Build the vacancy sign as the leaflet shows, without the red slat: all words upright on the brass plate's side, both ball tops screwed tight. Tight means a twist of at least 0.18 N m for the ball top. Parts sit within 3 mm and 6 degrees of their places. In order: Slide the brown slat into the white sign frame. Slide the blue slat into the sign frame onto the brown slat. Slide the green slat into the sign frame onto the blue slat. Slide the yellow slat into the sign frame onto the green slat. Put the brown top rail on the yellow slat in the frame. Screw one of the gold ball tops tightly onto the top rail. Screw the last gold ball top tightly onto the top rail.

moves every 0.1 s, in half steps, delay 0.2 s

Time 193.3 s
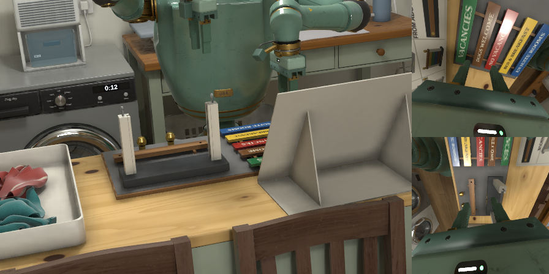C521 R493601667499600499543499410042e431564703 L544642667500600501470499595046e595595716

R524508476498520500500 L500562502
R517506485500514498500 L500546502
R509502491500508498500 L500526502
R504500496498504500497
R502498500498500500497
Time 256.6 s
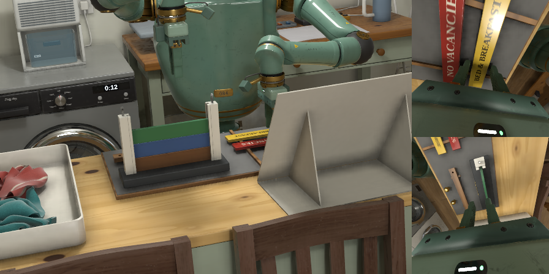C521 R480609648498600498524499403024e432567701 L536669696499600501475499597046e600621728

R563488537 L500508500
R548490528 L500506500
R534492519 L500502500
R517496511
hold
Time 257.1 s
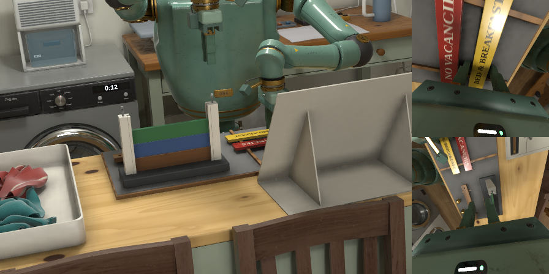C521 R498605658498600498524499403024e441566701 L536671696499600501474499597046e599623729

hold
hold
L500500502
L500500502500500500460
L500500502500500500460
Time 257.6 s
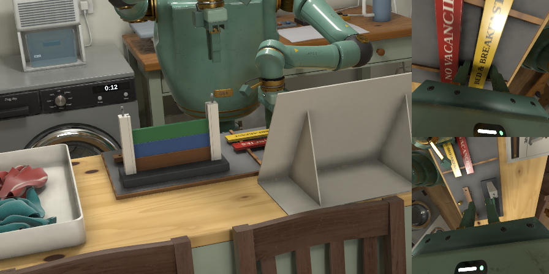C521 R500605660499600499524499403024e442566701 L536671696499600501474499597046e599623729

L500500500500500500465
hold
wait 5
L500484502
L500468500
R500498502 L500452496498500498500
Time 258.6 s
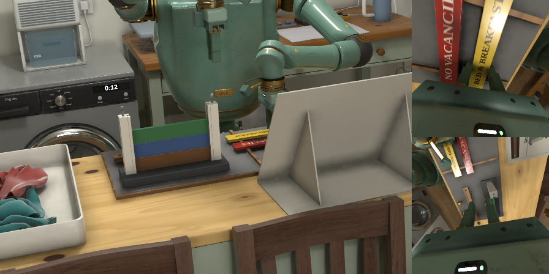C521 R500605660499600499524499403024e442566701 L536671696499600501474499597035e599623729

L500440494494500498500
L497438484486500497500
L496442472479500494500
L493446466473500492500
L493448462467500492500e487478485
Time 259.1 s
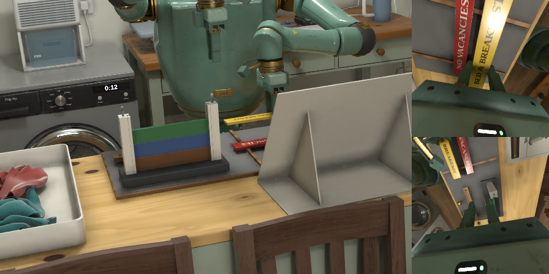C521 R501605660499600499524499403024e442566701 L536657693501600493475507596035e601614725

L491450461465500493500
L491450461467500490500
L491450461467500490500
L491452463467500490500
L491458467465500491500
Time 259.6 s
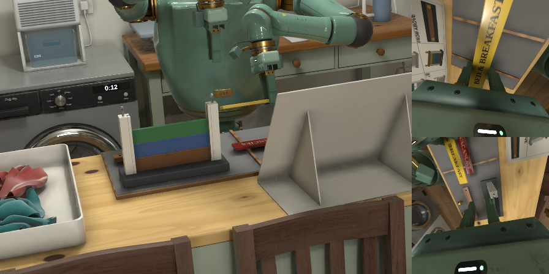C521 R501605660499600499524499403024e442566701 L534644682509593464476537590035e597607720

L492464473465500491500
L490470477467500492500e486506495
L490474479467500492500
L491478483465500491500
L491478485465500491500
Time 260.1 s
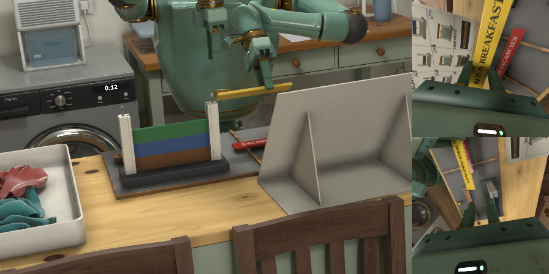C521 R500605660499600499524499403024e442566701 L532634673516577438480564574035e593603717

L491478483467500490500
L489478483467500490500
L489476485467502490500
L489474487465502491500
L489474487465500493500
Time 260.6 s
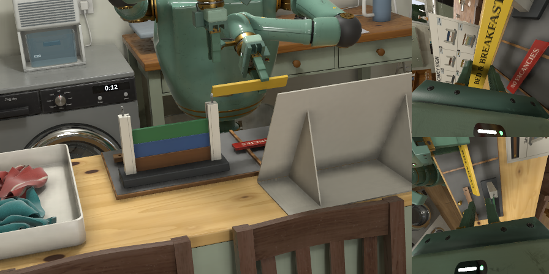C521 R500605660499600499524499403024e442566701 L529628668521552417487586550035e589605716

L487476485467500492500
L485476485467500490500
L479474486467500490500
L469476486469500492500
L461478487473500492500
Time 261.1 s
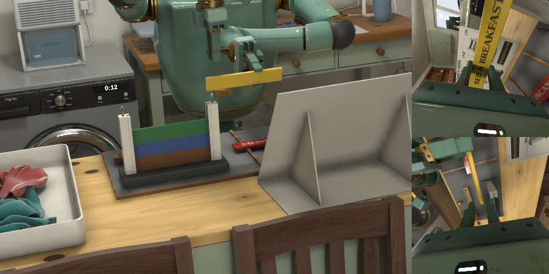C521 R501605660499600499524499403024e442566701 L526621663524522405494598521035e584606714

L461482489479500494500e457492489
L467486492486500497500
L482492497
L494498500
hold
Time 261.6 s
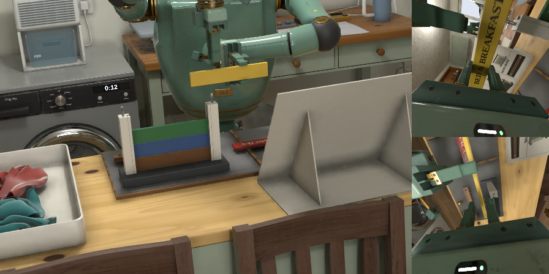C521 R500605660499600499524499403024e442566701 L517616659525501403499600501035e574605712

hold
R500510500
R500522500500500500497
R500536502
R500544502
R500540500
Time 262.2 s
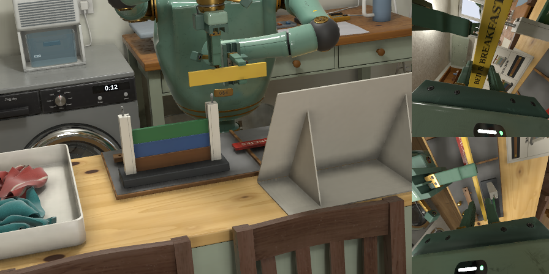C521 R501607659499600499524499403023e442567701 L516616659525502403499600501035e573605712

R500528500
R500514502
hold
hold
hold
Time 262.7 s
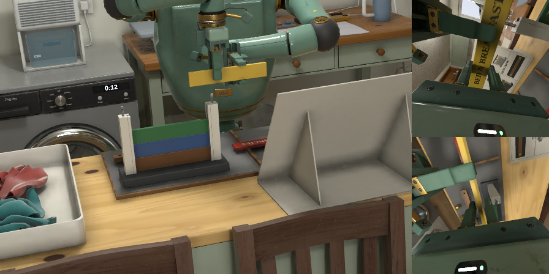C521 R501616659498600499524499403021e440573700 L516616659525502403499600502035e573605712

R500498502500500500479
hold
hold
hold
hold
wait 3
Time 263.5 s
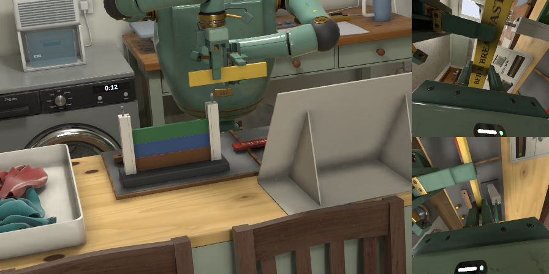C521 R501616659498600499524499403007e440573700 L516616659525502403499600502035e573605712

hold
hold
L500498502498500500514
L500498502498500500511
hold
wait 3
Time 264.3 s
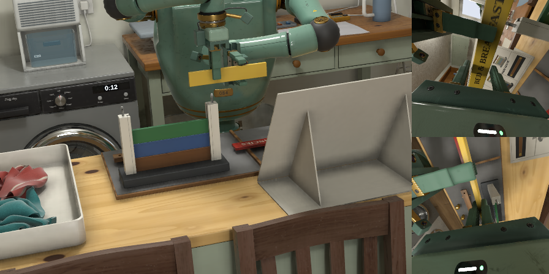C521 R501616659498600499524499403007e440573700 L517616659525501403499600501046e573606712

R501498490 L498498506
R502498476 L497498510
R501498464 L497500516502500500500
R495500456 L496502520502500500503
R475500462 L496502522502500500500
R454500469 L498504520504500502503
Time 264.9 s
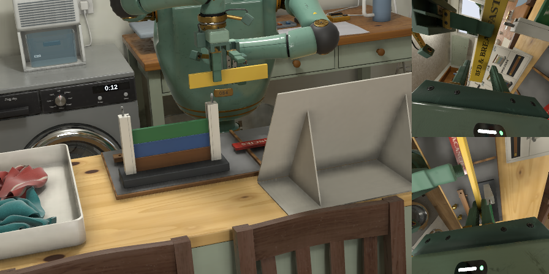C521 R501616653498600499524500403007e444572700 L516616662525502403499600502046e573608712

R438500475 L499510516508500501500
R434500479 L501514512512500503504
R432498481 L505514510512500503500
R432498481 L505516508512500503505
R432498481 L505516508514500503500e506506502
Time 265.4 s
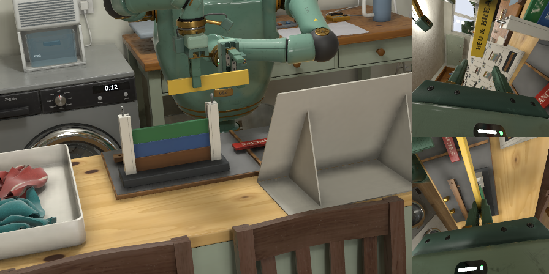C521 R487617646499600499524499403007e440572700 L516619666525510404497600509056e573614714

R432498481 L505518508514500505504
R432500481 L507516508514500505500
R436504483 L507516508514500505504
R455518487 L504514506512500503500
R475530494 L504514506512500503500
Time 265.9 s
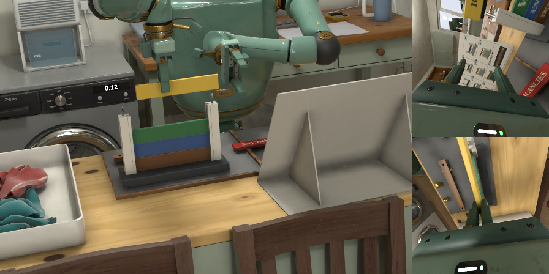C521 R468617640499600499524499403007e430572701 L517624668524523406494597522069e574616715

R490532497 L504512504510500503500
R496526500e492522499 L502508504506500502500
R500514502e496518498
hold
hold
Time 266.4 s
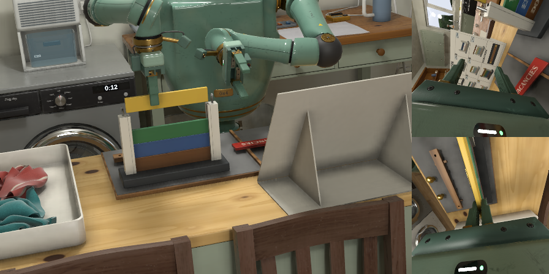C521 R463624639498600499524499403007e426576700 L518627669523532408492595531069e575618717

hold
hold
R500500502
R500502504
R500504502
R500502502
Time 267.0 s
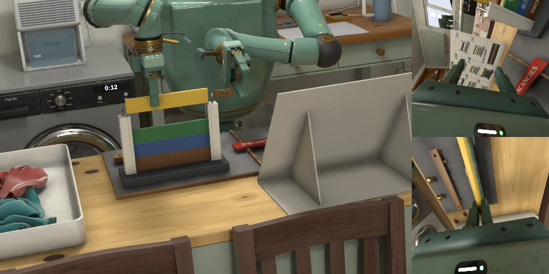C521 R463624639498600499524499403007e426577700 L518627669523532408492595531069e575619717

R502502502
R500502502
R500502502
R500502502
R500504502
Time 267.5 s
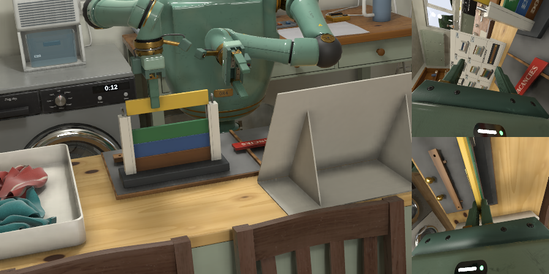C521 R463625639498600499524499403007e426578700 L518627669523532408492595531069e575619717

R500506502
R500506500
R500508500
R500510502
R500510502
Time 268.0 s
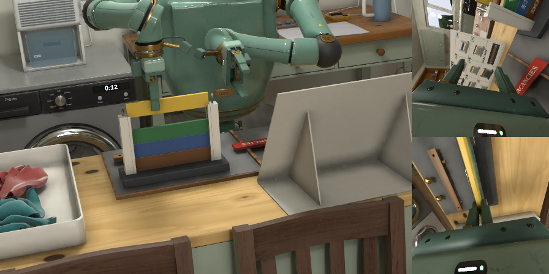C521 R463627639498600499524499403007e425578700 L518627669523532408492595531069e575619717

R500508500
R500508502
R500510502
R500510502
R500510502
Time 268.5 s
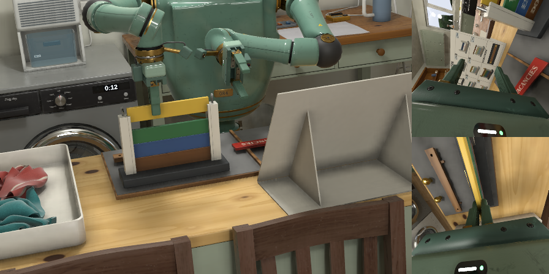C521 R463630639498600499524499403007e425580700 L518627669523532408492595531069e575619717

R500510502
R500510502
R500508502
R500506502
R500506502
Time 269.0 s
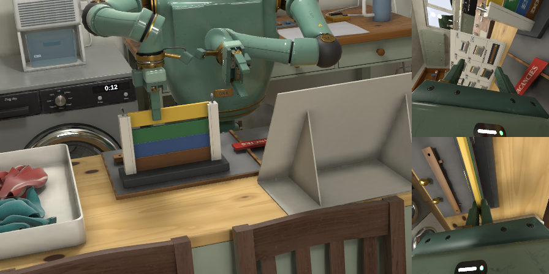C521 R463633639498600499524499403007e425582700 L518627669523532408492595531069e575619717

R500506502
hold
R500502502
R500504500500500500500
hold
R500498502
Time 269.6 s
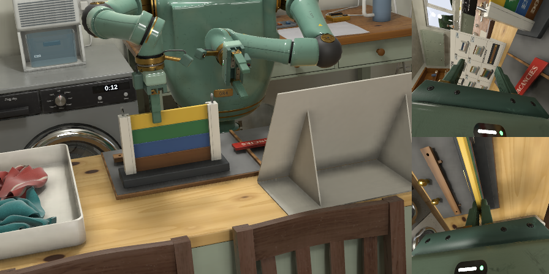C521 R463635639499600499524499403007e424583700 L518627669523532408492595531069e575619717

hold
hold
hold
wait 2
R500500500500500500517
hold
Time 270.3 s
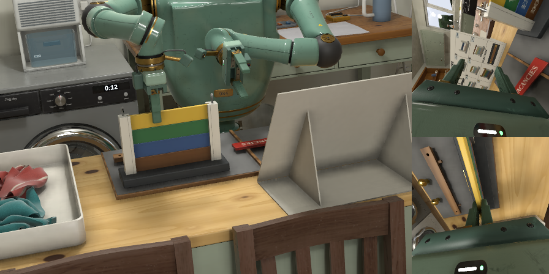C521 R463635639499600499524499403007e424583700 L518627669523532408492595531069e575619717

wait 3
R500498502
hold
hold
R500484502500500500503
R500466502500500500505
R500452504
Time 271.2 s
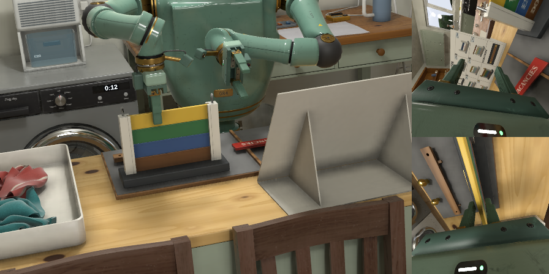C521 R463634639499600499524499403024e424583700 L518627669523532408492595531069e575619717

R503444512500500500504
R507454534
R512472555500500500504
R516488573
R519500585500500500504
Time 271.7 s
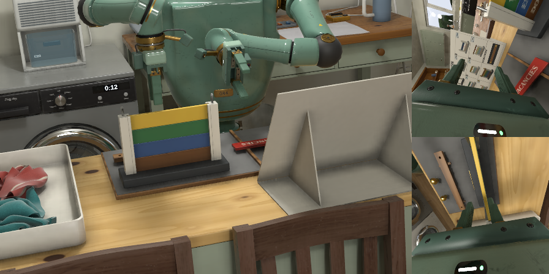C521 R465623644499600498524499403037e422576701 L518627669523532408492595531069e575619717

R519508589
R519514587
R514532573
R506552558e475542508
R501570540e480552506
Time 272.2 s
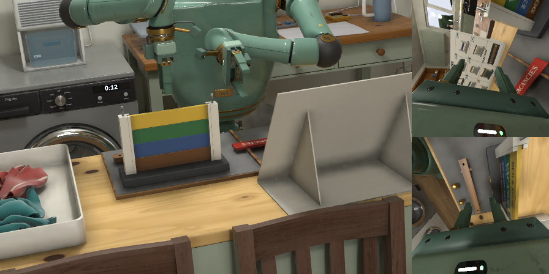C521 R469624666499600497524498403041e409577706 L518627669523532408492595531069e575619717

R496582526
R495588518
R495588514
R497582510
R500572506
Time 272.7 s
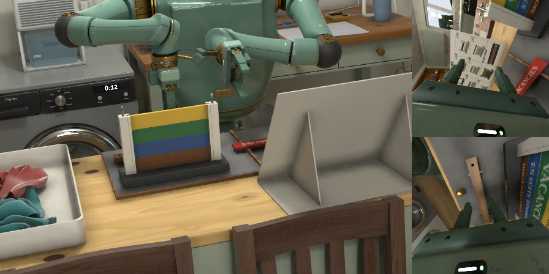C521 R469645674499600498524499403041e404590708 L518627669523532408492595531069e575619717

R500556502
R500540502
R500520502
hold
hold
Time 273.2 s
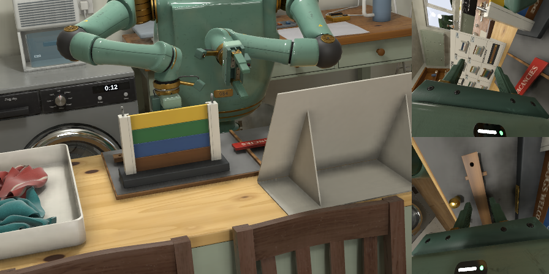C521 R469661675499600499524499403041e404599709 L518627669523532408492595531069e575619717

R500506500
R500514500
R500524500
R500528498
R500526498
R500518500
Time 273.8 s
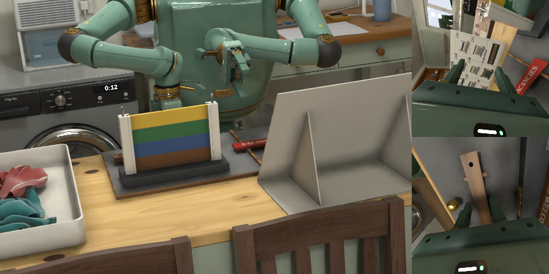C521 R469664675499600498524499403041e404602709 L518627669523532408492595531069e575619717

R500510502
hold
hold
R500498500
hold
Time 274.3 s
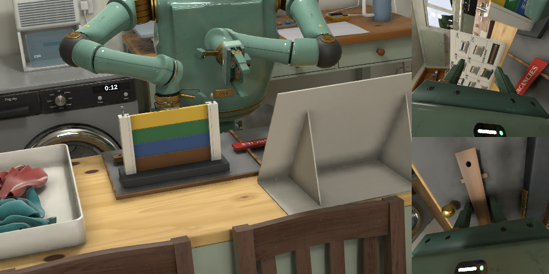C521 R469669674499600498524499403041e405604709 L518627669523532408492595531069e575619717

hold
R500498502500500500460
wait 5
R500488500
R500476498
R502460498
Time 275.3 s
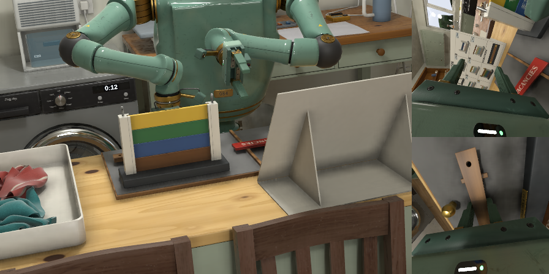C521 R469669675499600498524499403029e404604709 L518627669523532408492595531069e575619717

R502448498
R502438496
R502432496
R502428496e502468496
R502430496
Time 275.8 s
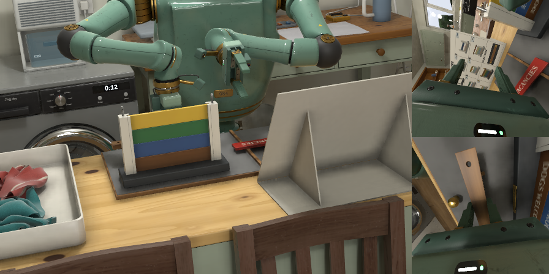C521 R469658674499600498524498403029e404598708 L518627669523532408492595531069e575619717

R502432494
R503432492
R507434485
R510438477
R514440471
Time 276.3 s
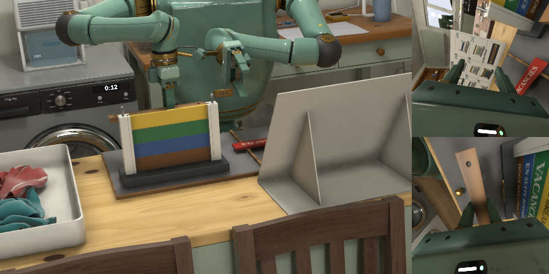C521 R470639672499600498524498403029e405588707 L518627669523532408492595531069e575619717

R513442467
R513442465
R515446461
R517460455
R518474448
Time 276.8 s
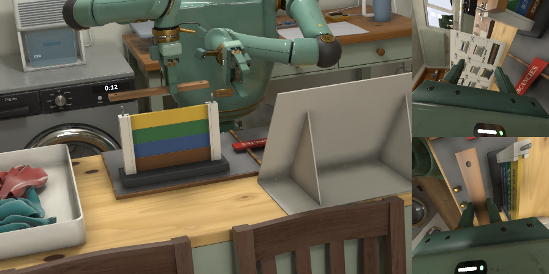C521 R473623664499600499524499403029e412577704 L518627669523532408492595531069e575619717

R517488440
R517498438
R514508449
R509516463
R504522478
